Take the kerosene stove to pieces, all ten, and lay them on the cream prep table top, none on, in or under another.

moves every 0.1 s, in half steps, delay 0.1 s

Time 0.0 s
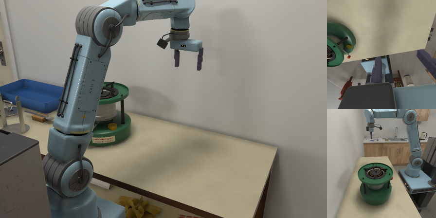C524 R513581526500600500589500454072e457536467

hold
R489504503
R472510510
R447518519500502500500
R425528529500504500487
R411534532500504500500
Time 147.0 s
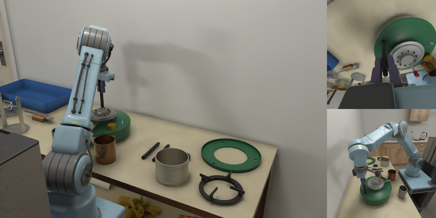C524 R430629587500600500586500448012e444558509

R498500493500394500500
R500500492500392500500
R501500493500392500500e530506500
R503500494500394500500
R503502494500394500500
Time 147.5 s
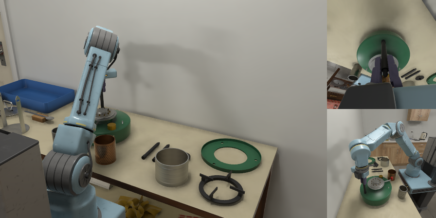C524 R430629586500600500584500554012e452559509

R504502496500394500500
R506500497500396500500
R506500497500398500500
R507500498500398500500e526512502
R506502500500400500500
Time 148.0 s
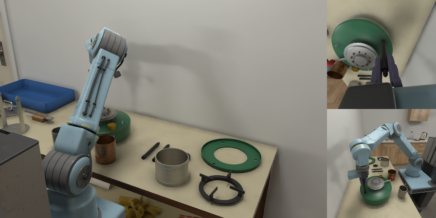C524 R431628585500600500502500600012e458562509

R506502500500398500500
R504502501500398500500e529520507
R504502504500396500500e549540518
R503502506500398500500e559556524
R503502506500404500500e545548519
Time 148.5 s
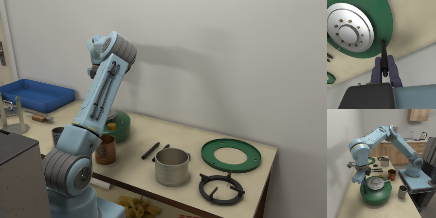C524 R432628585501600500425501566012e465567511

R503502506499414501500
R502502504499442501500
R500502503500476500500
hold
hold
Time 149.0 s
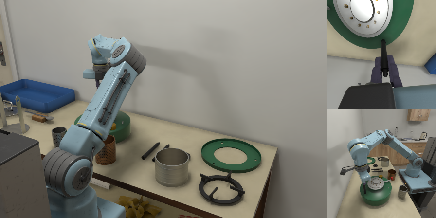C524 R432628586500600500400500509012e470573514

R506502503500500500514e511512502
R510504501500506500510e519516503
R510504498500536500500e514508499
R501500493500568500500e500494494
R494500492500588500500e478468485
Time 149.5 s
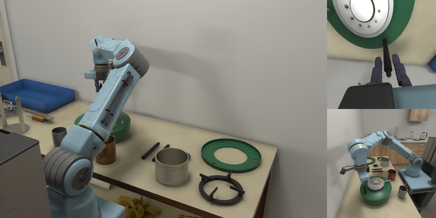C524 R434629586500600500404500527022e472574514

R494500492500596500500e452444478
R491498492500600500500e437436475
R493498493500600500500e445454480
R493498496500600500500
R493500499500598500500
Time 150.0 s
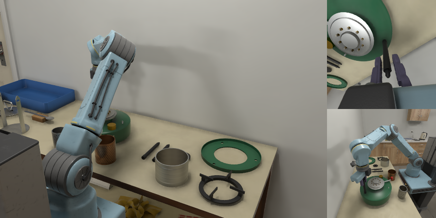C524 R432629584500600499454501589022e461563509

R490500499500600500500
R489500501501600499500
R489500503501602499500
R489500506500604500500
R492498506500606500500e480496504
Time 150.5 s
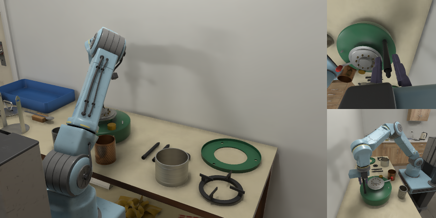C524 R429629584500600500555500584022e452559508

R493498507500606500500
R495500509500606500500
R496500510500608500500
R499500510500608500500
R501500511500606500500
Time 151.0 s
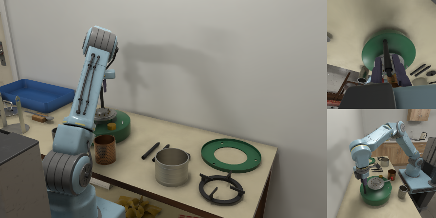C524 R428629587500600500600500499022e446558509

R503498511500608500500
R506498508500610500500
R507500507500612500500e485502502
R509500505500612500500
R510502504500612500500
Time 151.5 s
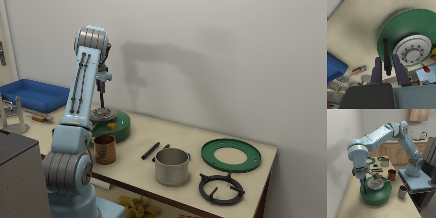C524 R429628589500600501559500419022e441558510

R510500501500612500500
R511502499500612500500
R513502498500612500500
R511500494501610501500
R510500492501612501500
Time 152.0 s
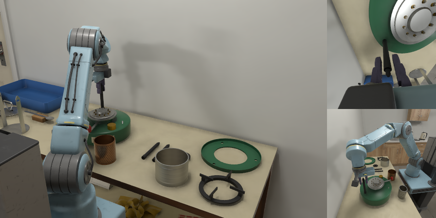C524 R432629589501600500458500409022e435558510

R508500491500612500500e483494495
R505500491500610500500
R504498490500606500500
R499498489500594500500
R497500494500566500492
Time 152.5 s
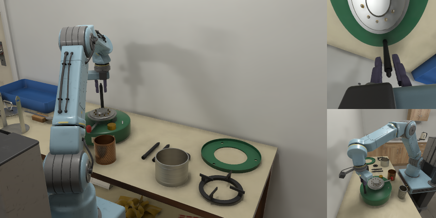C524 R434629586500600500400500499022e428556508

R493500499500530500500
R492502500500508500478
hold
R500500500500498500500
hold
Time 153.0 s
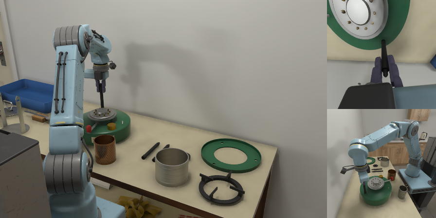C524 R432629586500600500402500520012e426556508

hold
hold
R500502500500482500500
R500502503500448500500
R499502504500418500500
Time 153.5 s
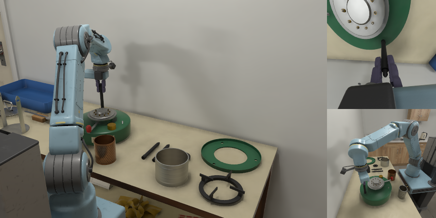C524 R432629586500600500401500515012e427556508

R499502504500398500500
R496502504500390500500
R496502504500388500500
R494502503500388500500e531504504
R494502503500390500500
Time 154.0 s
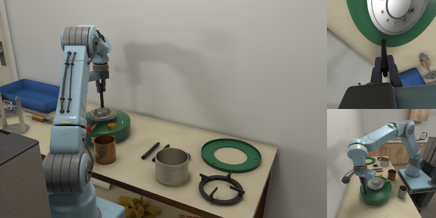C524 R432628587500600500428500431012e433556509

R494502503500392500500
R493502502500392500500
R494502500500392500500
R493502499500392500500
R494502497500392500500
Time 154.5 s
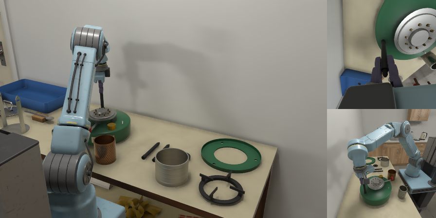C524 R431628588500600500531500405012e440558509

R496502496500392500500
R496502496500392500500e528504502
R497502494500392500500
R497502494500394500500
R498502493500394500500
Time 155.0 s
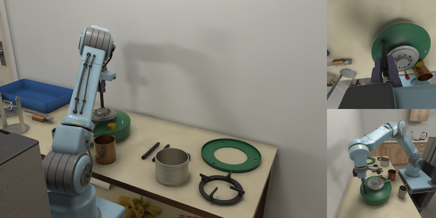C524 R430628587500600500597500476012e447558509

R500502494500394500500
R500502494500392500500
R503502494500392500500
R503502494500392500500e530508500
R504502496500394500500
